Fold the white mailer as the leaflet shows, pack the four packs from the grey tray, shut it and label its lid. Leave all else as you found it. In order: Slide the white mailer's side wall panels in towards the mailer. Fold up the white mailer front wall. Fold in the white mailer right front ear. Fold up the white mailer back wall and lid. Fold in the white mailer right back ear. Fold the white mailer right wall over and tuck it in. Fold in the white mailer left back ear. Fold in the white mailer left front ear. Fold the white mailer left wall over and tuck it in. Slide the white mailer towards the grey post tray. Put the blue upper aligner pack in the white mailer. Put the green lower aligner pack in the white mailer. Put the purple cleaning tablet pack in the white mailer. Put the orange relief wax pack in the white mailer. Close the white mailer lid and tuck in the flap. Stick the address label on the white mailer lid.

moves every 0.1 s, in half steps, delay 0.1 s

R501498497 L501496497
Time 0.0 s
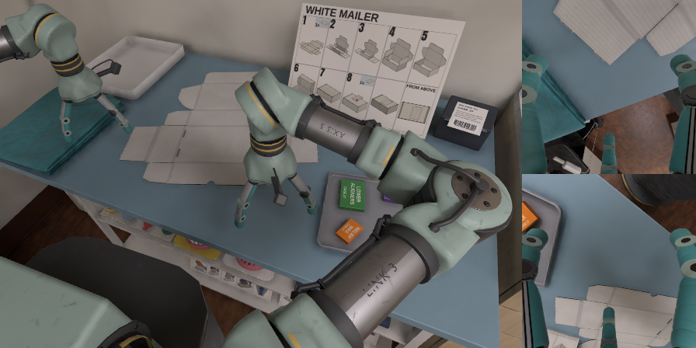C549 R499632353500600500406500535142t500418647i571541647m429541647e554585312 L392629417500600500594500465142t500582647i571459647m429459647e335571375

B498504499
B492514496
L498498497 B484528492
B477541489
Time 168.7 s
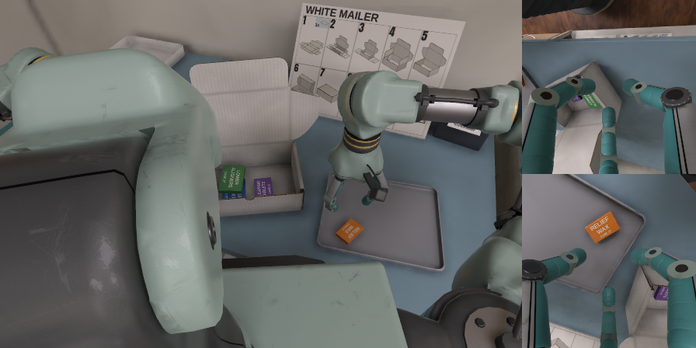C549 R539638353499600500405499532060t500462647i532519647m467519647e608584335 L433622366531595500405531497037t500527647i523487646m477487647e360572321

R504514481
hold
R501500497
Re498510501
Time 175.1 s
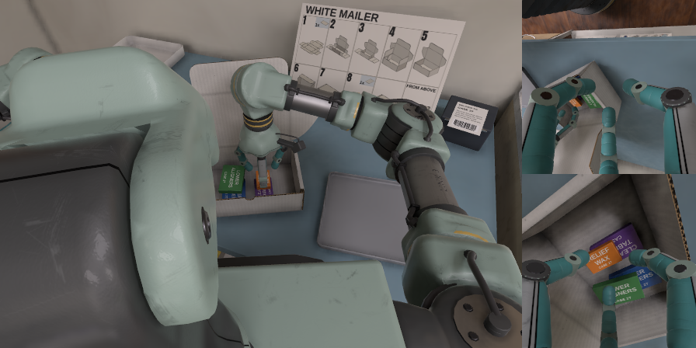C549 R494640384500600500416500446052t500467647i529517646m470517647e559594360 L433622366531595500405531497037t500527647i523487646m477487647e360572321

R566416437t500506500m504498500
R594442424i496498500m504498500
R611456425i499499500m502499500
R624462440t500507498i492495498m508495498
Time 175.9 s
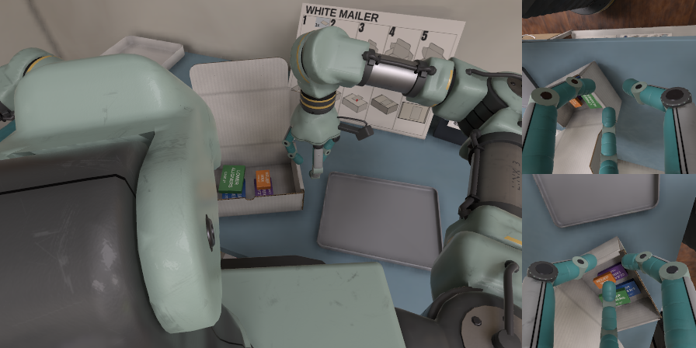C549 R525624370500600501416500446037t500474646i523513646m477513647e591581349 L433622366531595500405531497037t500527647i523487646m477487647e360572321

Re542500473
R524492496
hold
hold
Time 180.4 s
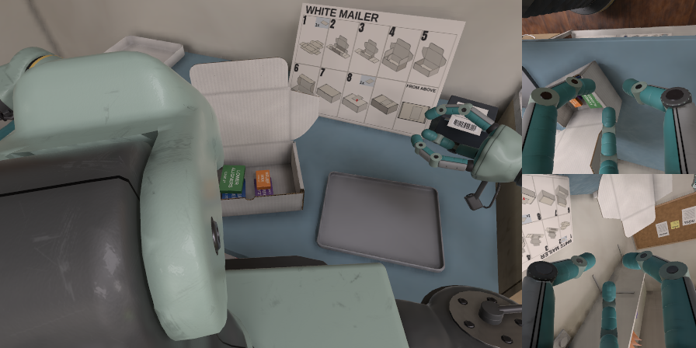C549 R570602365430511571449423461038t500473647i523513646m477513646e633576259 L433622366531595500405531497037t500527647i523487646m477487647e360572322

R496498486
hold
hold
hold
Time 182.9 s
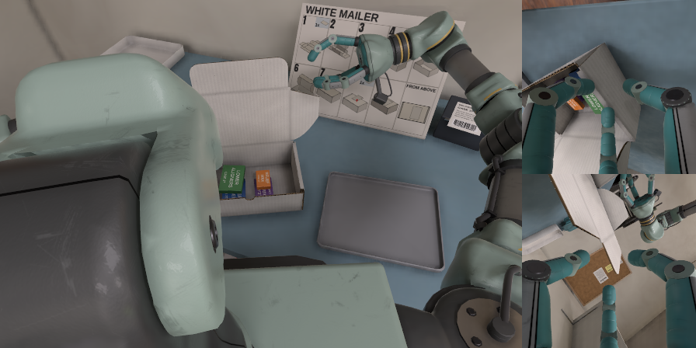C549 R524598412404526494481416450052t500466647i529517647m471517647e594592346 L452641375538592502408538496038t500527647i524486646m478486646e371585335

R397498503t500502500i498499500m502499500 Lm497502501
R418498496520498501500t500503499i497499499m503498499 L501510497
R450498492547492503500t500509498i490494497m510494497
R476496489572488503500t500505500i496498500m504498500 Lm497502502
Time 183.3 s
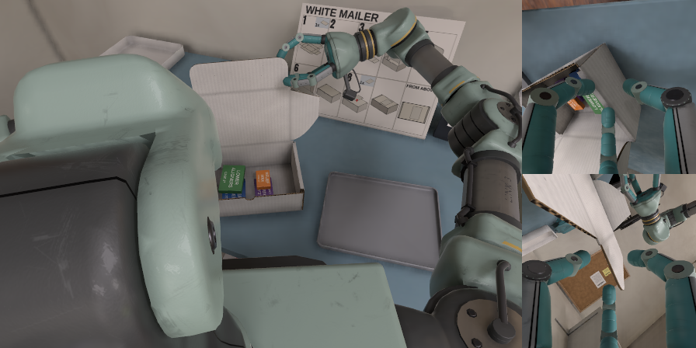C549 R507598413404526492482417447047t500468646i527516646m473516646e586593351 L452641375538592502408538496038t500527647i523486646m477486646e371585335

R493494486587484505500t500503501i497499501m502499501 Li500502502
R501496483591482505500t500503501i498499502m501499502
R501496480592478502500t500504500i497498500m503498500 Lm496502501
R501500480591476500500t500502500i498499500m502499500 Lm496502501
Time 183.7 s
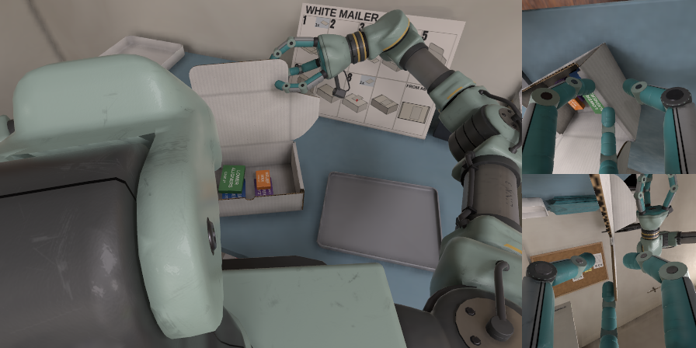C549 R506598412404526496488443419037t500474647i523514647m477513647e588595350 L452641375538592502408538496037t500527647i523486647m478486647e371585335

R500500478592474497500t500507497i491495496m509495496
R502504477592474497500t500512495i484491493m517492493
R501504476592476495500t500518492i478486487m524489487 Lm496502501
R503510476593478492500t500513494i480487488 Li501502501
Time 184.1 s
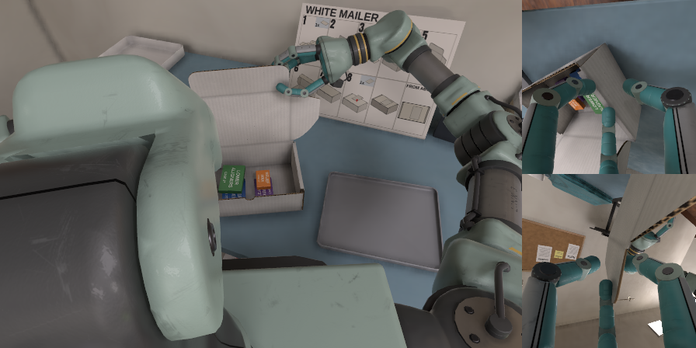C549 R506597409404529496500487401024t500482644i517512645m479506645e590597348 L452641375538592502408538496037t500527647i523486647m477486647e371585335

R503514476593480489500t500490505i505499502m497508504
R503514476595482488500i508500504m489514509
R503518476594484486500i509500504m488516509 Li501502500
R500520474594488483500i507498502m492515506 Li502502500
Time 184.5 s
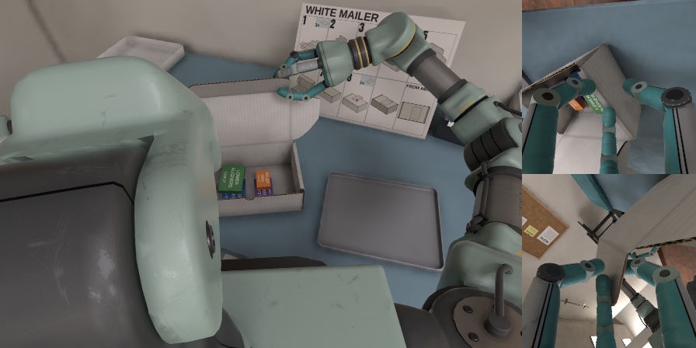C549 R506599405406534501511534407021t500482645i516513646m483502644e594598345 L452641375538592502408538496037t500527647i522486647m477487647e371585335

R498522475594492483500i504497500
R497526478595494488500m499510501 Lm495502501
R498530482595496492500i502497499m500511501
R500534488596498497500i502497500m500511501 Lm495501501
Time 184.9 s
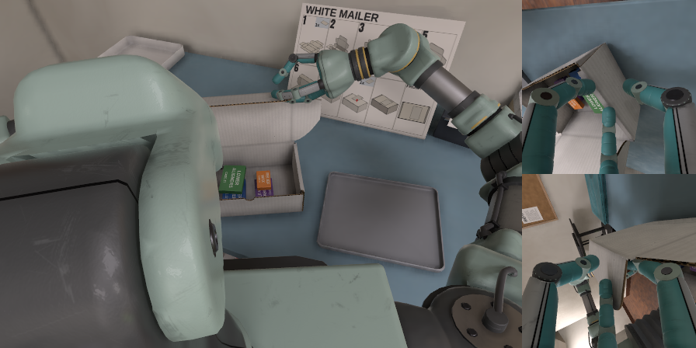C549 R506603402409538516521577440029t500478646i519512647m478508648e601603338 L452641375538592502408539496037t500527647i523487646m477487647e371585335

R499536491595500500500m501512501
R499530496575500501500m501512500 Lm495501501
R501520497i503499500m502512500 Li502502501
R500502500500500500500
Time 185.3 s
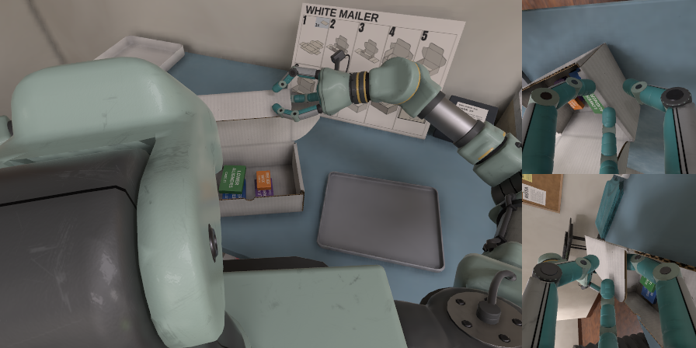C549 R506607401409528530522595477029t500478646i520510647m479511647e604610333 L452641375538592502408538496037t500527647i523487646m477487646e371585335

R501488504453500497500t500499500i502500499 Li503502502
R500476507418502499500
R500470512397504500500t500498500i502501499m499509500
R500470512393506505500t500498500m498507500
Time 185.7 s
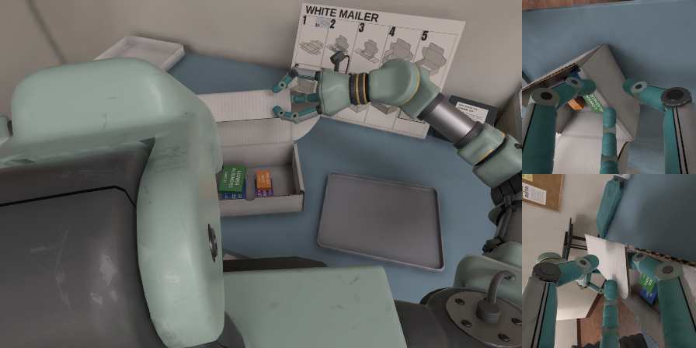C549 R506606401409531527522592467032t500478646i522511647m480515647e603608334 L452641375538592502408538496038t500527647i523486646m476487646e371585335

R500472512391510509500t500497500i501502500m499505500
R502474511393514513500t500495500i502503500m497505499
R506478513393520513500t500497500i501502500m497501499
R517480511396524513500t500494500i505504500m493502499 Lm497499502
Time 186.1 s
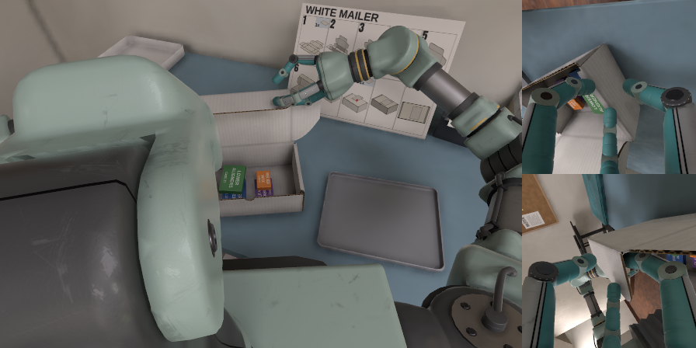C549 R506602403408538509515555418042t500473647i524513646m477522647e597600342 L452641375538592502408538496038t500527647i523486646m476488646e371585335

R530484514398526512500t500495500m493501500
R562488510417522509500m496497500
R595492510446514505500m500494500 Lm497499501
R594494505472508501500
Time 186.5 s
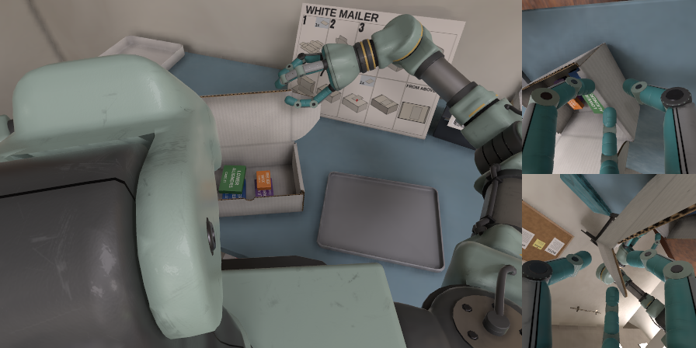C549 R510600405407535502502512401051t500468647i528516646m470522646e597598343 L452641375538592502408538496038t500527647i523486647m476487647e371585335

R569496503 Li503503501
Lm497498501
hold
hold
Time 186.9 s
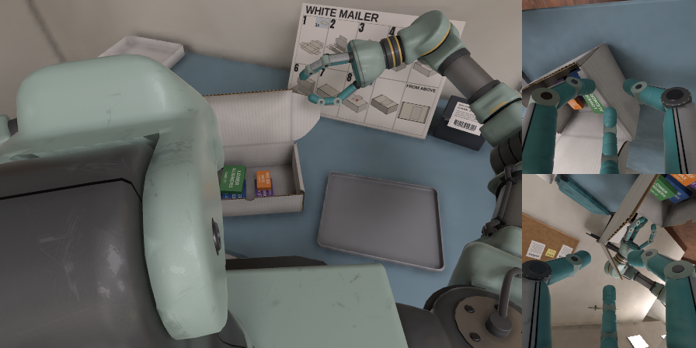C549 R522600405406535501499500400050t500468647i528516646m471517646e601596340 L452641375538592502408538496038t500527647i523487647m476488647e371585335

hold
R526498500479514502500t500502500i499499500m501499500 L501514497
R552498499457528504500t500509500i492496500m507495500 L501516497m497497501
R575498501438540505500t500512500i490494500m510494500
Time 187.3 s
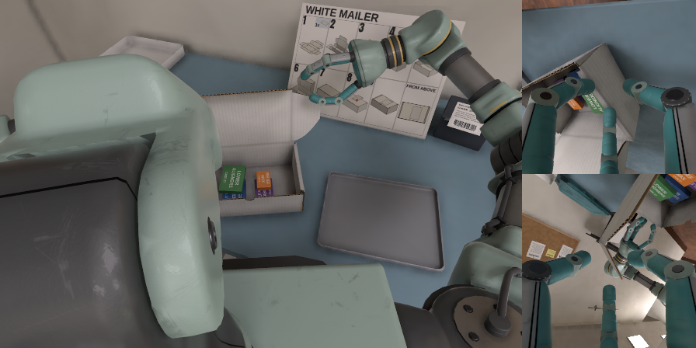C549 R522600406406535501498499400049t500468647i528516646m472517646e601596340 L452641375538592502408538496038t500527647i524486647m476487647e371585335

R584498500431546505500t500505500i496498500m504498500
R580504505430546506500t500505500i496497500m504498500 Lm498498501
R570510512430546506500t500505500i496497500m504498500 L501516497i502504502
R544524526438540505500
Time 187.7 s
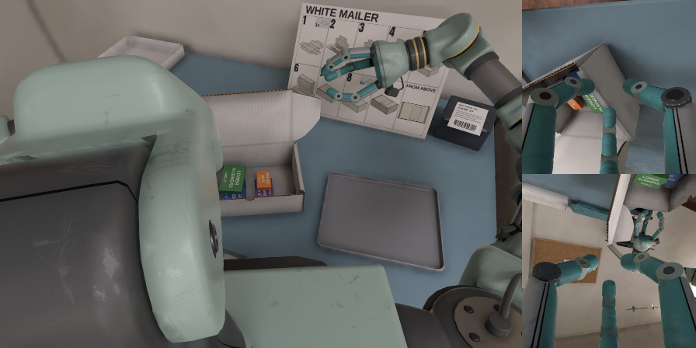C549 R534600406407535511477466409031t500478647i521512647m479512647e608595334 L452641375538592502408538496038t500527647i524486646m476487646e371585335

R516538539447534504500t500505500i495498500m504497500 Lm498497502
R491548549458528501500t500505500i495498500m504497500
R475552553465522501500t500505500i495498500m504497500
R467554552471520500500t500505500i495497500m505498500 Li502505501
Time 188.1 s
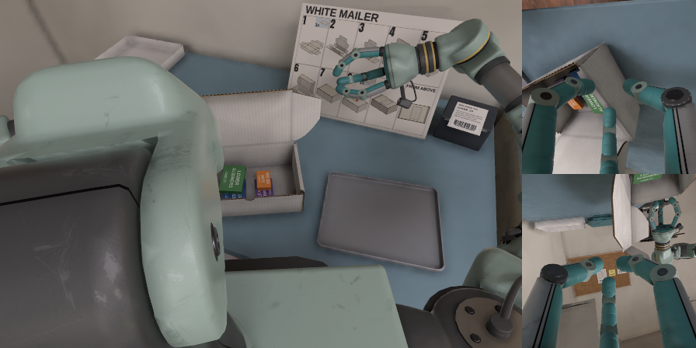C549 R539604411409537518462440429019t500485647i515509647m484509647e609595333 L452641375539592502408539496038t500527647i523486647m476487647e371585335

R466554554474518500500t500505500i495497500m505498500 Lm498497501
R466554554475518502500t500505500i495497500m505498500
R464554555475518502500t500505500i495497500m505497500
R464554555475518502500t500505500i495497500m505497500
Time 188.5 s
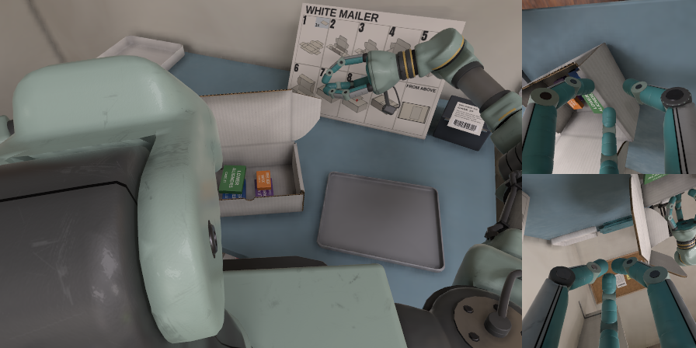C549 R535613420411539521456430444006t500491647i510506647m489507647e602597339 L452641375539592502408539496038t500527647i524486647m477487647e371585335

R459552551475516502500i495497500m505497500
R438548529479514502500t500502499i498498499m502499499
R420540502484510501500t500508496i490493494m509494495 Li502506501
R440524467t500516492i481489487m518489488
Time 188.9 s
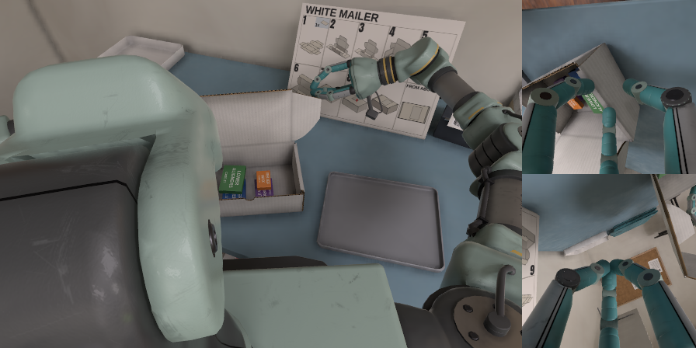C549 R527622428412541523452422458000t500493647i507504648m492505648e593601345 L452641375539592502408539496038t500527647i524486647m477487647e371585335

R477508439497504499500t500522486i473484478m526485479 Li501506501
R517498420500504500500t500523485i472483477m527484478
R534494410500504500500t500522486i473483478m526484479 Li501507501
R530494404t500522486i473483477m526484479
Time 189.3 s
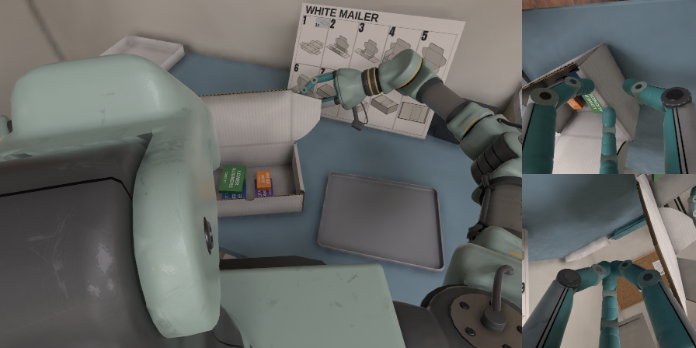C549 R523624420413542525451422462000t500496647i505504647m494504647e602603338 L452641375539592502408539496038t500527647i524486647m477486647e371585335

R517492402500504500500
R496492402500504500500
R475492407500506500500e549488447 Lm500501500
R454494415500508500500 Li502499501m501502499
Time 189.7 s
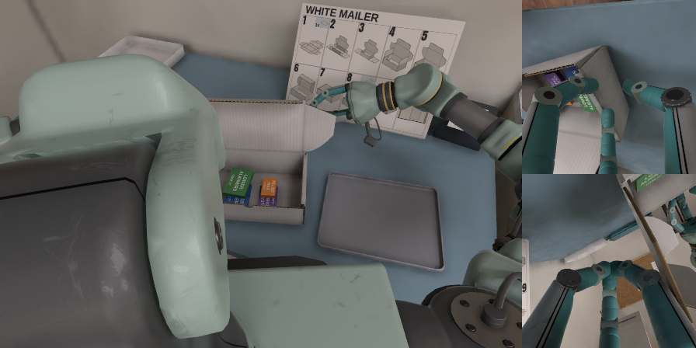C549 R526624407413542527450422463000t500496647i505504647m494504647e610603329 L452643375538593501408538496039t500527647i524492647m475484648e371586335

R437496426500512500500 Lm502502499
R429496446500518500500e504474502 Li501497499
R426496465500524500500 Li500497499m501501500
R426496482500528500500 Li499495499
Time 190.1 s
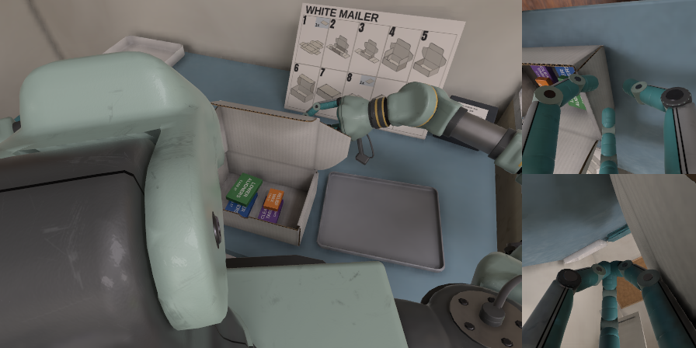C549 R517624396416543533447422467000t500496647i505504647m494504647e615598325 L452644375537593502407537496038t500527647i525491647m476486647e371586335

R422496498499530503500e465490545
R421496514499530503500e452522551 Li499497500e501494502
R439494516
R467494512 Li500498501
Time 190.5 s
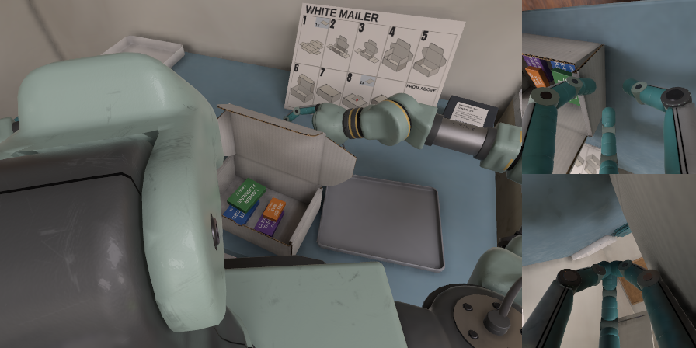C549 R507624395421543543443422474000t500496647i505504647m494504647e611597329 L452644375537593502407537496038t500527647i523487646m477486647e371586335

R512494500501498502500e504504495 Li500499501
R546496486500486500500e526498471
R572496479500476500500e536498457
R591490486500472500500t500518489i478486483m521487484e539502450 Li501500500
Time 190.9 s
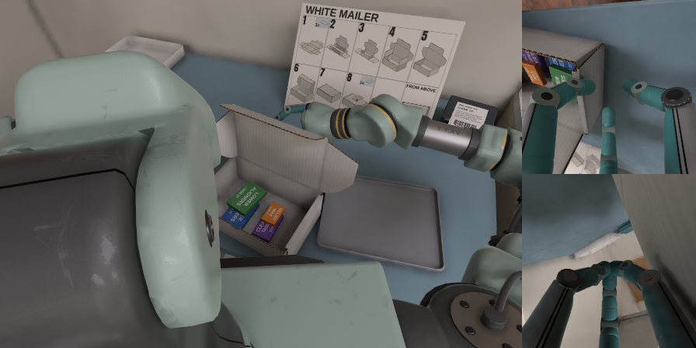C549 R506624396421543544443422475000t500496647i505504647m494504647e612599329 L451644375537593501407537496038t500527647i522486647m477486647e371585335

R607482499501470502500t500521487i474484479m525485480
R613468512501474502500t500518488i477485481m522487482
R605454515502478503500t500505495i491493491m509494492
R590446513t500496498i501499497m499500498 Li502499500
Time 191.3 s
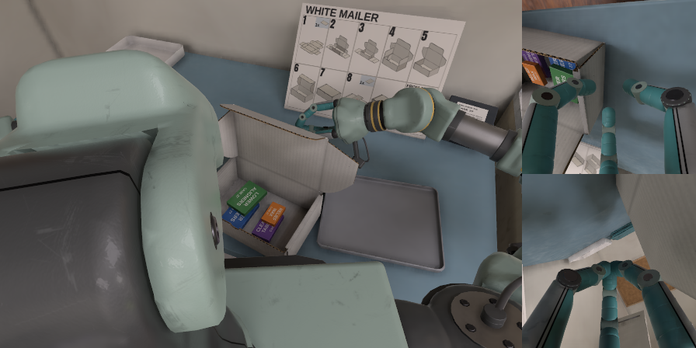C549 R522622396416543533447422467000t500495647i505504647m494504646e617599322 L452644375537593502407537496037t500527647i523487646m477486647e371585335

R574442511t500487500i513507500m487507501
R564442510t500492501i507503501m494504501
R559442509t500487501i512507501m489506501
R548452507t500483500i514508500m486508500
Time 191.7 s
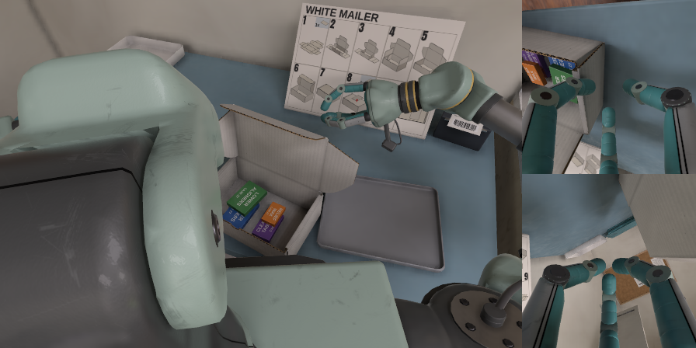C549 R533614398414542529450421464014t500485646i513508646m487508646e619597320 L452644375537593502407537496038t500527647i523487646m477486647e371585335

R531466504t500477500i520512500m480511500 Li501499501
Rt500479500i519511500m481511500
hold
Li501500501
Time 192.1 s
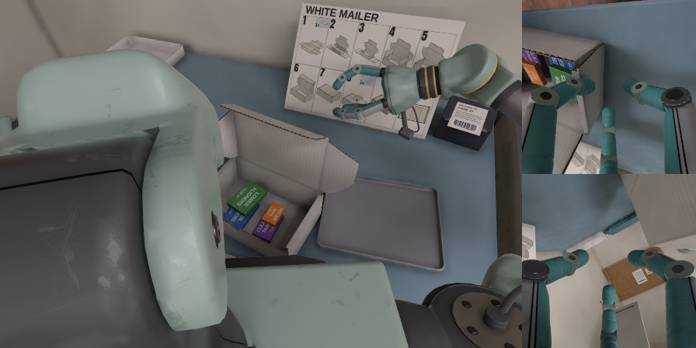C549 R539609399414542529450421464059t500462647i532518647m468518647e620594319 L452644375537593502407537496038t500527647i523486647m477486647e371585335

hold
hold
L497472499
L496450501500504500500t500501500i502499500m499500500
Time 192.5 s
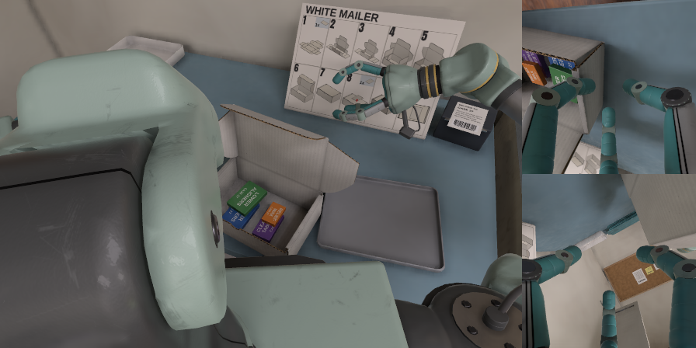C549 R539608399414542529450421464072t500456647i538522646m462522646e620594319 L452644375537593502407537496038t500527647i523487647m477486647e371585335

L505436497501520502500
L518442491502542503500t500502500m498499500
L534460482503562508500t500502500
L543476479503574508500t500503500i502499500m497498500
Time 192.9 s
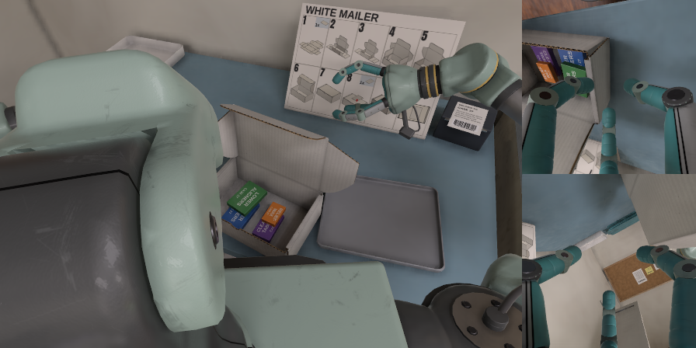C549 R539608399414542529450421464072t500456647i538522646m462522646e620594319 L453635375536593498407536507041t500529647i525486647m475486647e372580336

L548494478503578508500
L546510479503574508500t500501500m499499500
L532534484502556506500
L518556488t500499500i499500500m501501500
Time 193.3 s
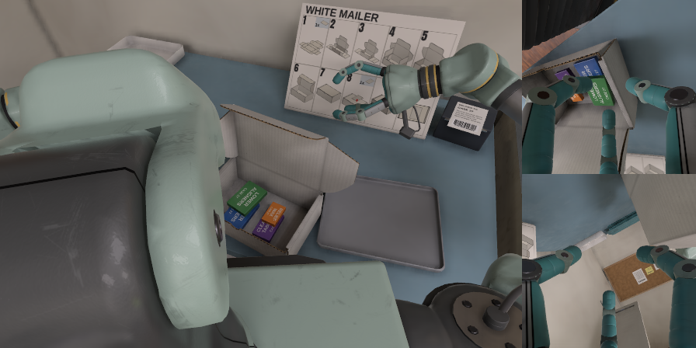C549 R539609399414542529450421464072t500456647i538522646m462522646e620594319 L460635372529595486416532543046t500531647i527485647m473484647e381576343

L506574494
L501576497t500496500i495503500m504503500
L494558499t500495500i494503500m505503500
L494532502t500495500i494503500m505503500
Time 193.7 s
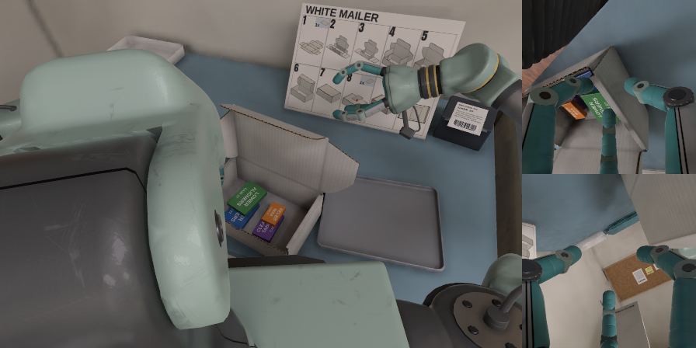C549 R539608399414542529450421464072t500456647i538522646m462522646e620594319 L461645371526595483420531551040t500528647i524486647m476486647e385581346

Lt500495500i494503500m505503500
Lt500495500i495504500m505503500
Lt500495500i494504500m505503500
Lt500495500i494504499m506503499
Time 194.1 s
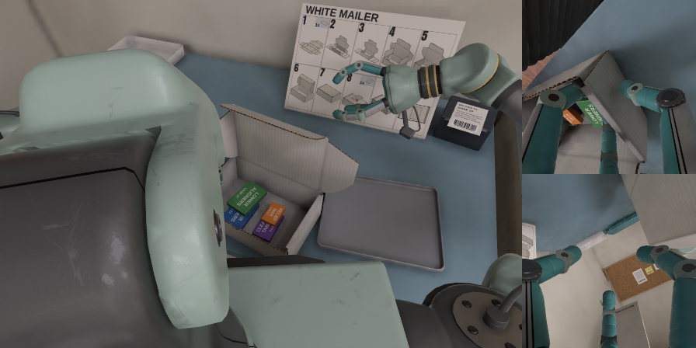C549 R539608399414542529450421464072t500456647i538522646m462522646e620594319 L461648371526595483420531551025t500521647i517490648m482490647e384583346

Lt500495500i494504499m506503499
Lt500495500i494504499m505503500
Lt500495500i495503500m504503500
Lt500500499i494504500m505503500
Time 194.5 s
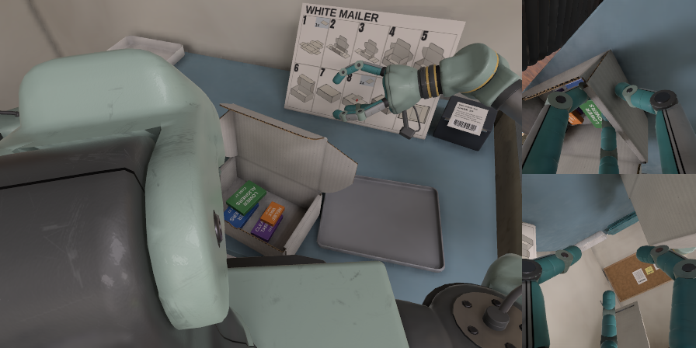C549 R539608399414542529450421464072t500456647i538522646m462522646e620594319 L461648371526595484420531551015t500517647i512493647m487492647e384583346

Li494504499m506504499
Lt500500499i493505498m506504499
Lm506504499
Lt500499500m506504499
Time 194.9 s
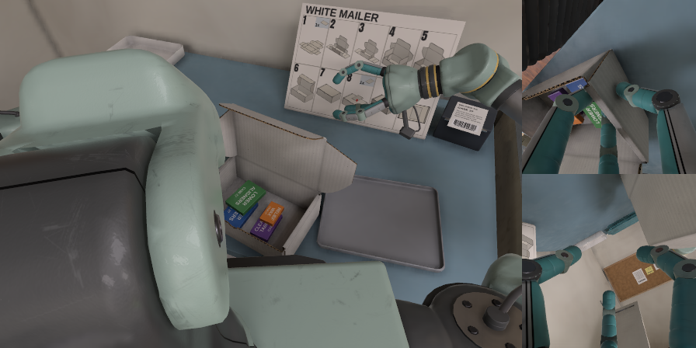C549 R539608399414542529450421464072t500456647i538522646m462522646e620594319 L461648371526595484420531551009t500518647i507495648m492494648e384583346

L496498498t500490495i487509491m512508491
Lt500480490i476515481m522514482
Lt500474484i469519471m529518472
Lt500475485i470518472m528517474
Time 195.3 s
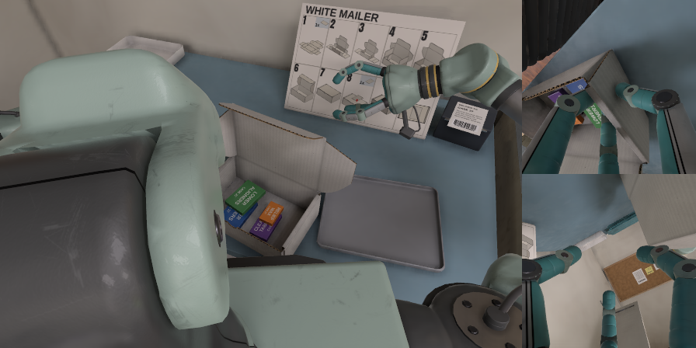C549 R539609399414542529450421464072t500456647i538522646m462522646e620594319 L460648371526595484420531551004t500517646i505496647m494496646e384583346

Li470518473
Lt500476486
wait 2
R499488498 L497496499500494500500
R502478499 L496494501500486500500
R503468498 L492494503500478500500
R503464498 L491494504501470497500
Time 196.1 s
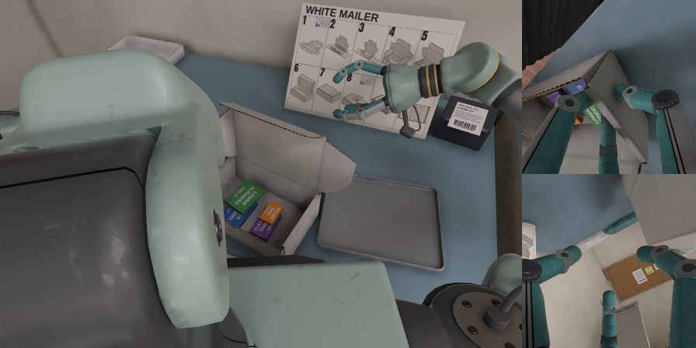C549 R540607399414542529450421464072t500456647i538522646m462522646e620593319 L460648372526595485418530548003t500516645i505496646m495495646e384583345

R503464498 L489496502501466497500
R503466498 L491496504501462497500
R502474496 L489496505500460500500
L490496507500460500500
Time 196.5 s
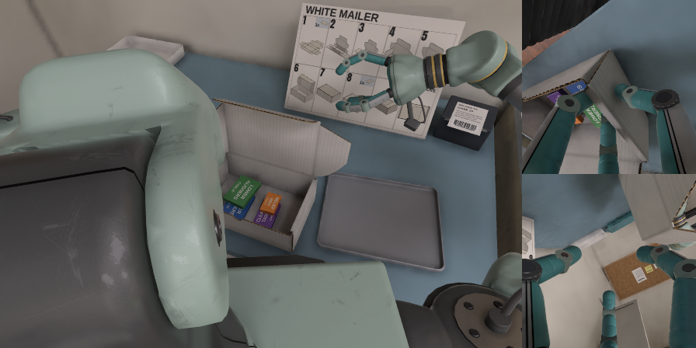C549 R540603399414542529450421464072t500456647i538522646m462522646e620592319 L459648372529595489412531536003t500516645i505496646m495496646e381584344

L489496505500458500500
L490496507499460498500
L491496504501462497500
L489496505501464497500e489504490
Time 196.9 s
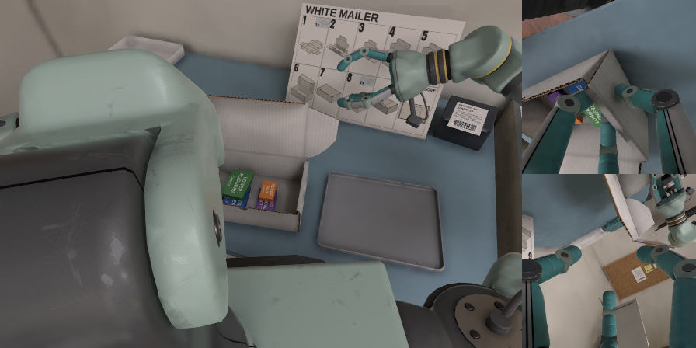C549 R541601399414542529450421464072t500456647i538522646m462522646e620591319 L458648374530595495406530516003t500516645i505496646m495496646e379585342

L491498504502468499500e490502492
L492498503500472500500e495498496
hold
hold
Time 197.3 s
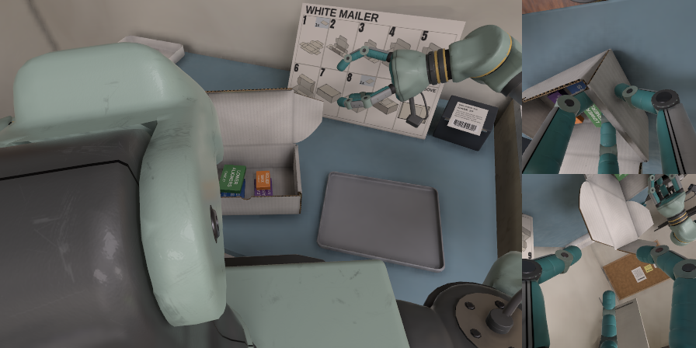C549 R541601399414542529450421464072t500456647i538522646m462522646e620591319 L457648375531595501405531499003t500516645i505496646m495496646e377586340

L497496499501496497500
hold
hold
hold
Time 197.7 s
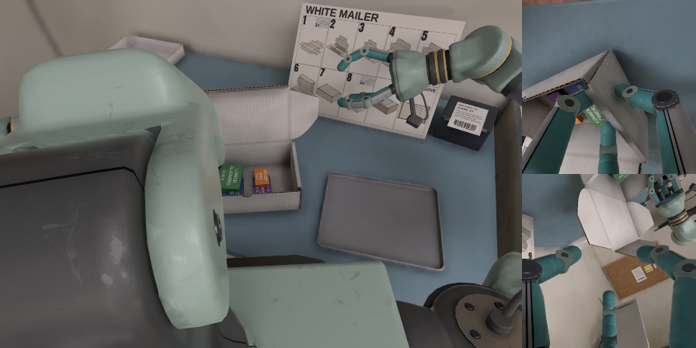C549 R541601399414542529450421464072t500456647i538522646m462522646e620591319 L456648375531595502405531495003t500516645i505496646m495495646e377586340

R496498505519478492500t500501500i499499500m501500500 L498500497
R495498511538456485500t500505499i494496499m506496499 L501504497
R492500517555436478500t500503500i497499500m502499500 L499506498
R490500518560430475500t500506499i493496499m507496499 L499506498
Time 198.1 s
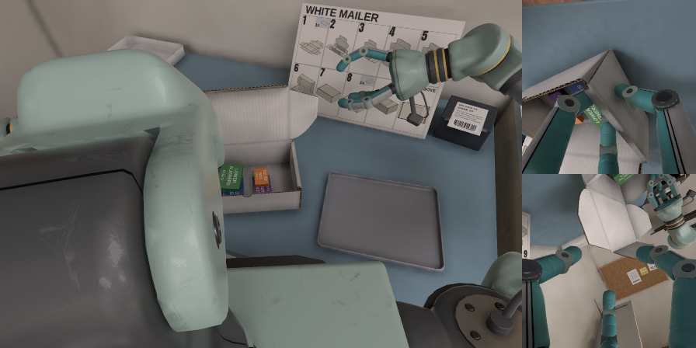C549 R540601400413543525451425455069t500457646i537521646m464521646e618591321 L456648375531595502405531495003t500516645i505496646m495495646e376586340

R489500517565426474500t500502501i499500501m501500501
R489498517565426474500t500505499i493496499m507496499
R489498517565426474500t500501501i500500501m500500501
R488498518565426474500
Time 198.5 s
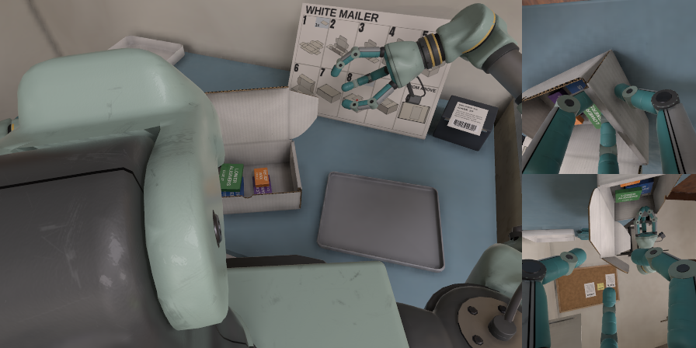C549 R539602402413549507467452419058t500462646i532518646m468519646e610589332 L456649375531595502405531495003t500516645i505496646m495495646e376586340

R487498516565426474500t500501501i501500501m499500501
R488496515566426473500t500501500
R488496515566426473500t500505498i494496498m506496498
R488498515566426473500t500504500i497498500m503498500
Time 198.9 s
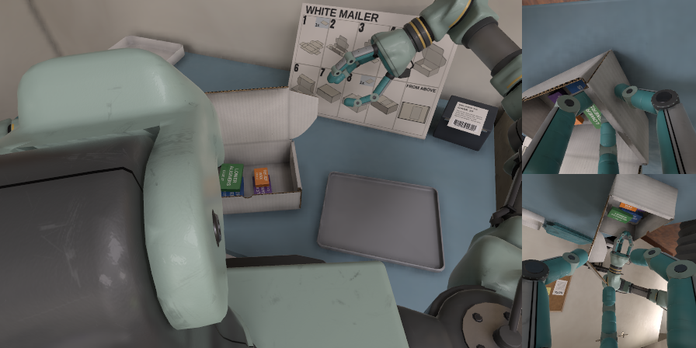C549 R538603405422562491503490401056t500464647i531518647m469518647e598580343 L456649375531595502405531495003t500516645i505496646m495495646e376586340

R487498516565426474500t500506499i493496498m507496498
R485500514563426473500t500501501i499500501m501500501
R484502515563426473500t500503499i496498499m504498499
R478506514563426473500t500507498i491495497m509495497
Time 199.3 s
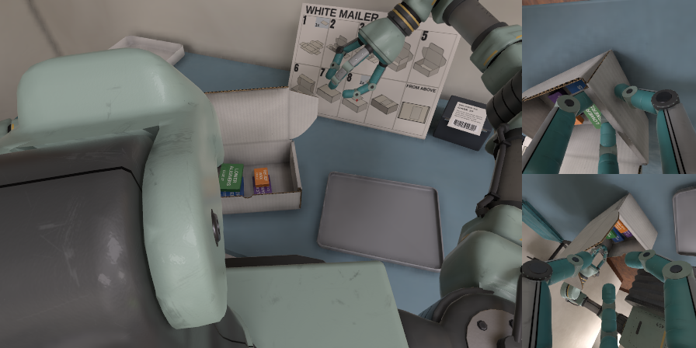C549 R537603408434574487536516408044t500469646i526515646m474515646e592574348 L456649375531595502405531495003t500516645i505496646m495495646e376586340

R467514515560430475500t500502500i498499500m502499500
R455522515555436478500t500504499i495497499m505497499
R462520511539456484500t500497501i505503502m495503502
R473512506523474492500t500497501
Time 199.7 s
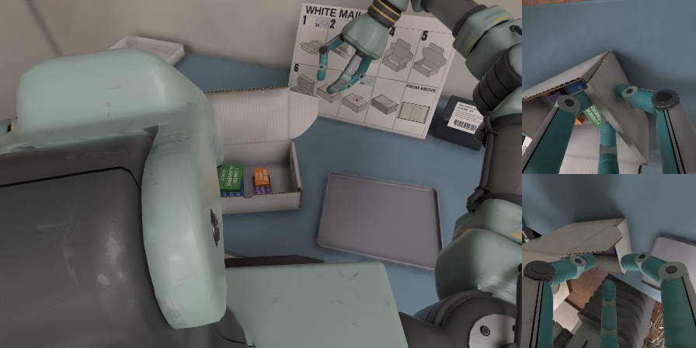C549 R533605410449586491569535437035t500473645i521512645m479512645e586569350 L456649375531595502405531495003t500516645i505496646m495495646e376586340

R488504500
L499502498
hold
hold
